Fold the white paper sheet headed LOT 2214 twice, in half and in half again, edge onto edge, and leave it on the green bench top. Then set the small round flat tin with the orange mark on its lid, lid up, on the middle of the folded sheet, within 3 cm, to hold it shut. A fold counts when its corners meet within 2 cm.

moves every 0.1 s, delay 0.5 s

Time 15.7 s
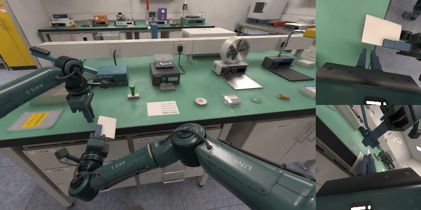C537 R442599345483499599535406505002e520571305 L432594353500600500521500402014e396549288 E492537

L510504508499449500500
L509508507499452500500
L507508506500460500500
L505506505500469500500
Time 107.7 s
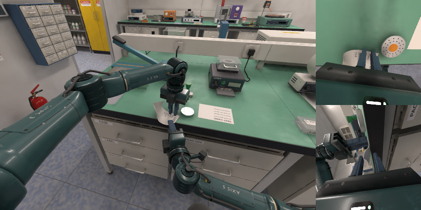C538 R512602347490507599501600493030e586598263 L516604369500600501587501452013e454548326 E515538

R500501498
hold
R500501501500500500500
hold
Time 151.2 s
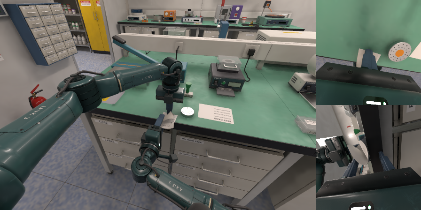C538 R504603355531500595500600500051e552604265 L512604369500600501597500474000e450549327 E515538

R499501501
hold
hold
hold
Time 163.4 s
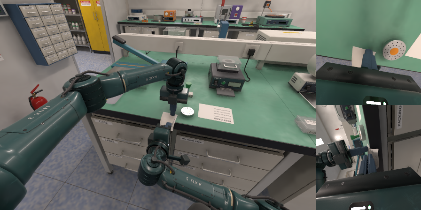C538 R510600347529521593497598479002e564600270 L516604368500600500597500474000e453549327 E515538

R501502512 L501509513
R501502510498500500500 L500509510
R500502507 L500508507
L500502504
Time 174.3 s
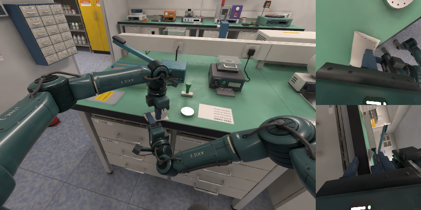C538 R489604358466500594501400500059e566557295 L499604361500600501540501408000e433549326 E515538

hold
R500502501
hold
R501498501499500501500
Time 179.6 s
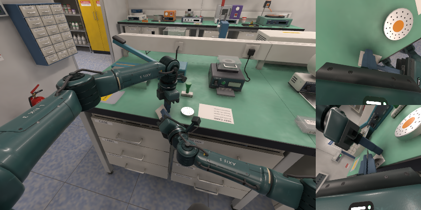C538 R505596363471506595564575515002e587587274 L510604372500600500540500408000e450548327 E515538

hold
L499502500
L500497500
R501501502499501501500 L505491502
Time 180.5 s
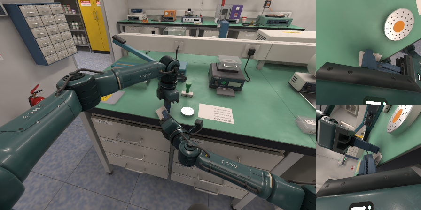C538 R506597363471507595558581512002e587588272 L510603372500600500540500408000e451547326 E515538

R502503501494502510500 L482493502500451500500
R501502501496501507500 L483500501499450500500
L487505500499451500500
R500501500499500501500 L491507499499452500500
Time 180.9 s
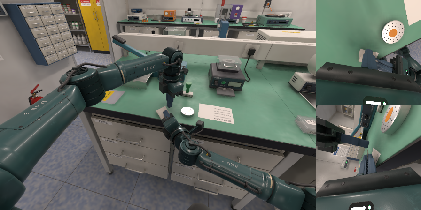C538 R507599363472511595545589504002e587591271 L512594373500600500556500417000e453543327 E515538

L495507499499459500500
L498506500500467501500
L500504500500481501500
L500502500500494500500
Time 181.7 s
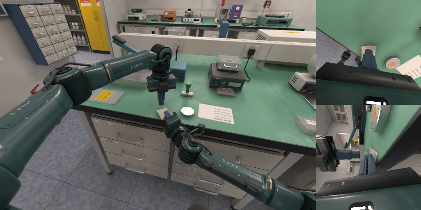C538 R508600364473514595533594495002e586592270 L503594374500600501594500533000e444544327 E515538

hold
R500500499
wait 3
L501505499
L502510499
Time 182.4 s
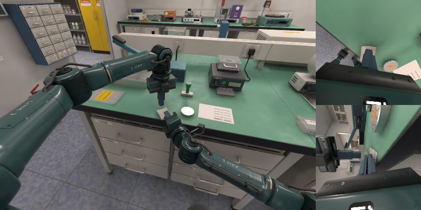C538 R508600364473514595533594495002e586592270 L503595374500600501594500534000e444544327 E515538

L501512499
L501511500
L501511501
L502511501
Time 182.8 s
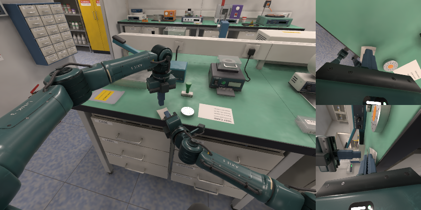C538 R508600364473514595533594495002e586592270 L503595374500600501594500534000e444545327 E515538

L502510501
L501510501
L500513501
L500515501
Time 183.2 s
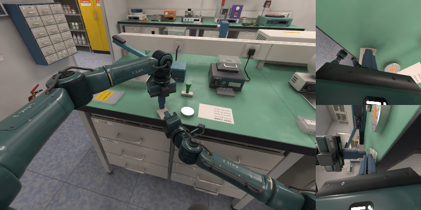C538 R508600364473514595533594495002e586592270 L504600374500600501594500534000e445547327 E515538

L500514501
hold
hold
R499497500503499500511
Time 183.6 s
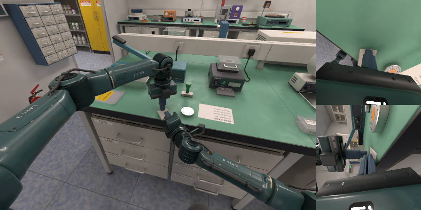C538 R509600364474517595533594493003e587591271 L504602374501600501594499534000e445548327 E515538

R499496500
R498494500
R500497500
hold
R501497498
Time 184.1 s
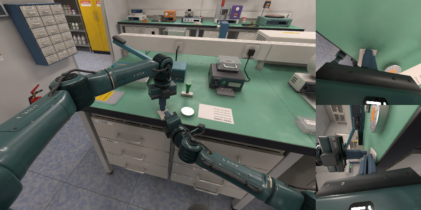C538 R509600364474517595533594493003e586591271 L504602374501600501594499534000e445548327 E515538

R501497496
R502498493
R502499490 L498511500
R503500488
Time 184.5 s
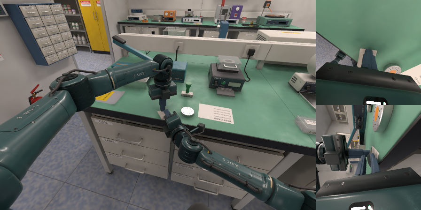C538 R508599364473515595533594495014e587591271 L505602374501600500594499534000e446548327 E515538

R504501488 L498510500
R503502491
R502502495
hold
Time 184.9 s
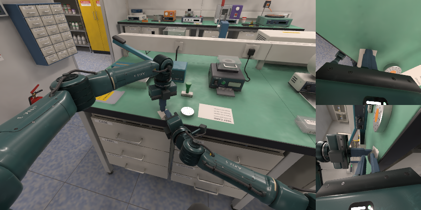C538 R509598360473514595533594495014e588592269 L505603374501600501594499534000e445549327 E515538

hold
hold
hold
hold
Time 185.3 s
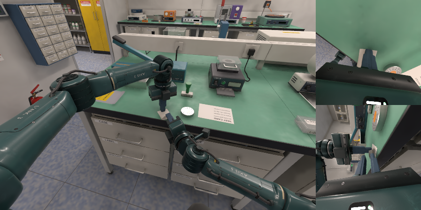C538 R511598356473514595533594496014e591593266 L505603374501600501594499534000e445549327 E515538

R500501502
hold
R500501502
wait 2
R502497501499499496500 L497509503
R505493503498499491500 L496509506
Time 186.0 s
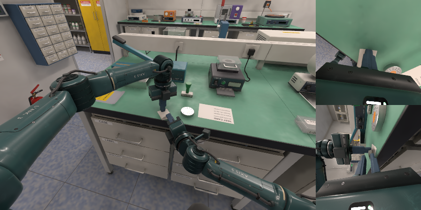C538 R511598356473514595533594495014e591593266 L505603374501600501594499534000e445549327 E515538

R508488504498499487500e511476515 L495509509
R509486505498499484500e512471517 L494509511
R510485505497499483500 L494509512
R510485505497499483500 L494509512
R510485505497499483500 L494509512
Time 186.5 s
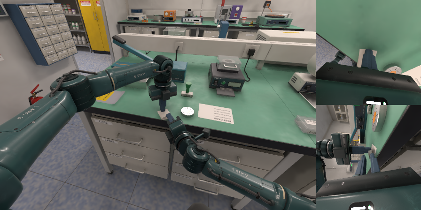C538 R512596357473517595539592495014e592590268 L504603375501600501594499534000e446549327 E515538

R510486505497499483500 L494509512
R507489504497499487500 L495509511
R505492503498499491500 L495509509
R503497502499499495500
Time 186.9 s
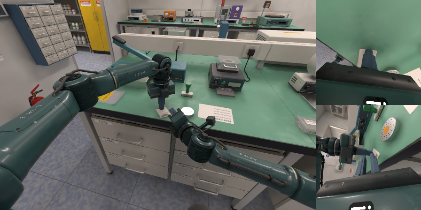C538 R515591358476525594559581493014e597577275 L503603379501600500594499534000e449548327 E515538

hold
L498509502
hold
hold
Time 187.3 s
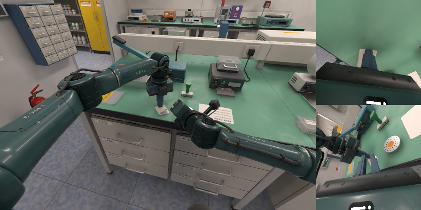C538 R519585359481534592575565491014e599567280 L501603383501600500594499534000e451548327 E515538

R503501502498498495540
R507503503496494489540
R512504504494491484540
R514505504493489480540
R515504504492488478540
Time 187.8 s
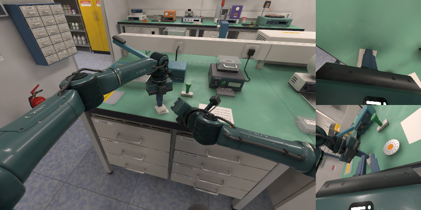C538 R520584360482535592577563491014e599567280 L501603384500600500594499534000e452548327 E515538

R515505504491488477536
R515505504492488477500
R514505503492489479500
R511504503493491483500
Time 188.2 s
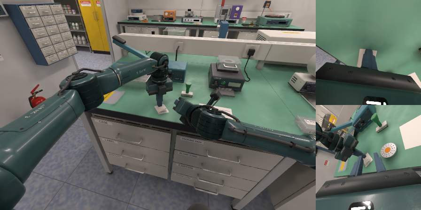C538 R524585360480544587588547496041e603557280 L501603384500600500594500534000e452548327 E515538

R507503503496494488500
R504503502498497494500
hold
R500501501
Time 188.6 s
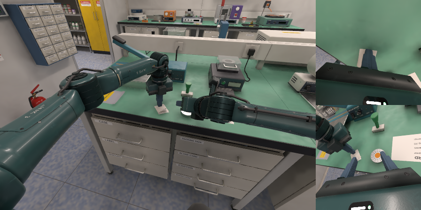C538 R530587362483561578598514510077e604542281 L501603384500600500594500534000e452548327 E515538

hold
R500501502500500500495
R500506504
R499512507
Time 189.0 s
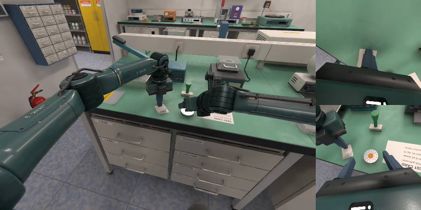C538 R533588362487567573598500517082e603539282 L501603384500600500594500534000e452548327 E515538

R499518511
R500521514
R500523513
R499523511
R499518508
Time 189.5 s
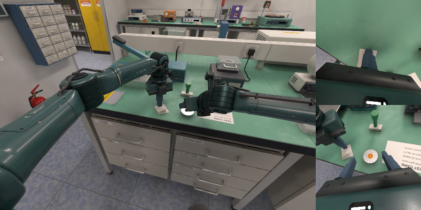C538 R533590363487567573598500517077e602540283 L501603384500600500594500534000e452548327 E515538

R500513505
R500507502
R500503502
hold
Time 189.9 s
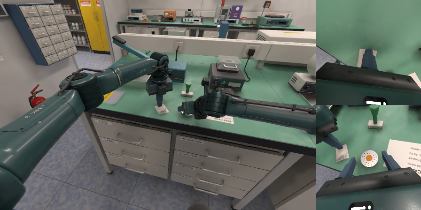C538 R533599368487567573598500518077e599546285 L501603384500600500594500534000e452548327 E515538

hold
R500501501499500500476
hold
R500501501500500500500
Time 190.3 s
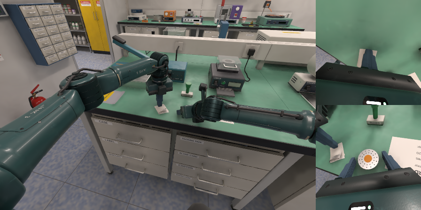C538 R533603370487567573598500517077e598548285 L501603384500600500594500534000e452548327 E515538

hold
hold
hold
R500500501500500500493
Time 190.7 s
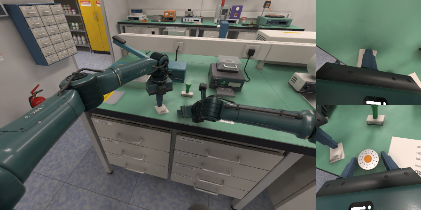C538 R533603370487568573598500517063e598547285 L501603384500600500594500534000e452548327 E515538

R497492501500500500504
R493482502
R484476505500499500500
R475477507500498500500
R467486509499496500500
R461494510500495500500
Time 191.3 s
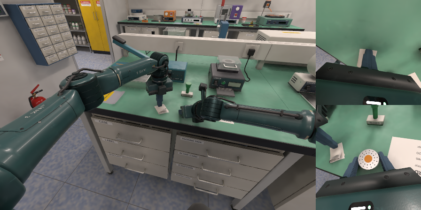C538 R532602370487567573599500517059e598547285 L501603384500600500594500534000e452548327 E515538

R459500506500495500500
R461503501500495500500
R469504498500495501500
R479503496
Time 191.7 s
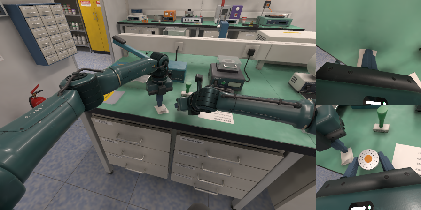C538 R524593372485567573598500520059e591542290 L501603384500600500594500534000e452548327 E515538

R490502498500498500500
R497502500
hold
hold
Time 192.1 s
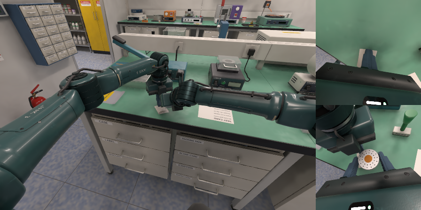C538 R507592373480567571596500527059e580543294 L501603384500600500594500534000e452548327 E515538

R500505502
R500509502
R500511503
R500512503
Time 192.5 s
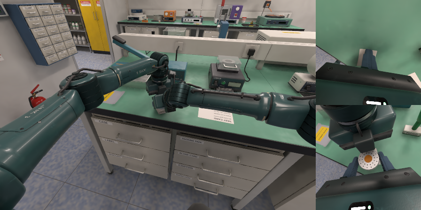C538 R503593372478567571596500530059e579543294 L501603384500600500594500534000e452548327 E515538

R502512503
R503511503
R504510503
R503510502
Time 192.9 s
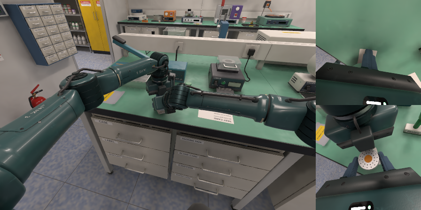C538 R503596373478567571596500530059e578545295 L501603384500600500594500534000e452548327 E515538

R502508502
R501507502
R501506501
R500505501
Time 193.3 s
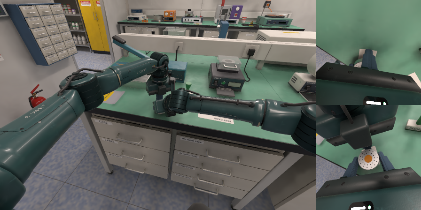C538 R504600373478567571596501530059e578547294 L501603384500600501594500534000e452548327 E515538

hold
hold
R500503501499501500515 L498498502
L495487503500501500500
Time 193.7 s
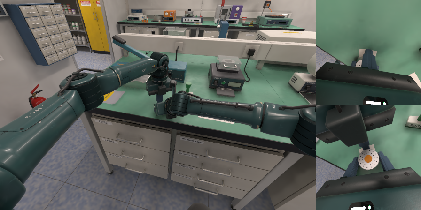C538 R505602374478567571596501530059e578549294 L501603384500600501594500534000e452548327 E515538

R500501500 L486476503500508500500
R502499500 L476470501500516500500
R503491497 L468473500501521500500
R503481493 L465478500501523500500
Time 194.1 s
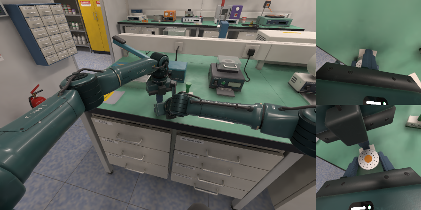C538 R505603374478567571596501529062e578549294 L501603384500600500594500534000e452547327 E515538

R511474489e518480495 L465480499500524500500
R520471486 L465480499500524500500
R528473486 L465480499500524500500
R532476487 L466481499500523500500
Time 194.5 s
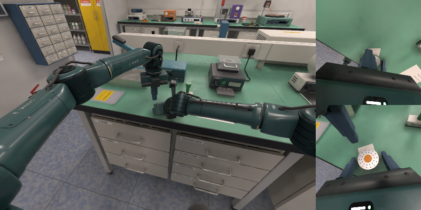C538 R505601373478567571596501529074e579548294 L491592384500600501599500514000e442542327 E515538

R535478488 L473485499500519500500
R535479487 L482490499500513500500
R534480487 L491496500500506500500
R533480488
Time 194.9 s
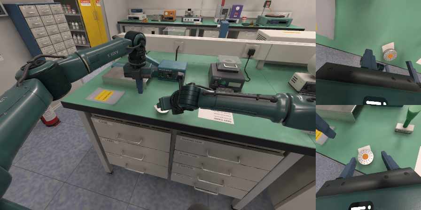C538 R513590367478567571596501529074e589540290 L476583384500600501597500477000e429539325 E515538

R527484491 L500500500
R518488494
R509495497
hold
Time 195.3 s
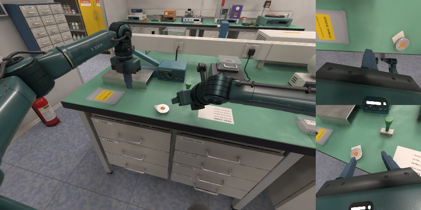C538 R528580361478567571596501529074e603534281 L467578383501600501591500458000e423537323 E515538

hold
hold
L500500500500500500540
hold
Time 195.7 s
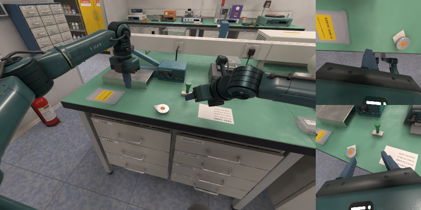C538 R537575358478567571596501529074e610531275 L467578383500600501591500458000e423537323 E515538

hold
hold
hold
hold
hold
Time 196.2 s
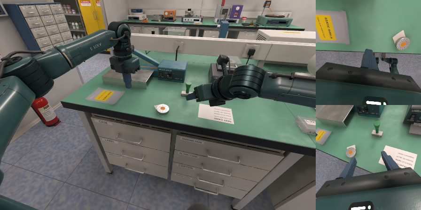C538 R537575358478568570596501529074e610531275 L467578383500600501591500458007e423537323 E515538

hold
hold
hold
hold
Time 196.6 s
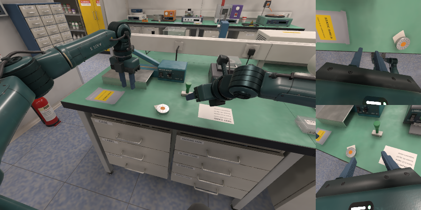C538 R537575359478568570596501529074e610531275 L467578383500600501591500458040e423537323 E515538

hold
hold
hold
hold
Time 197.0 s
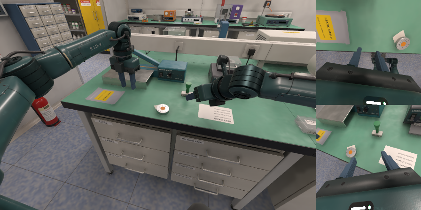C538 R537575358478568570596501529074e610531275 L467578383500600501591500458040e423537323 E515538

hold
hold
hold
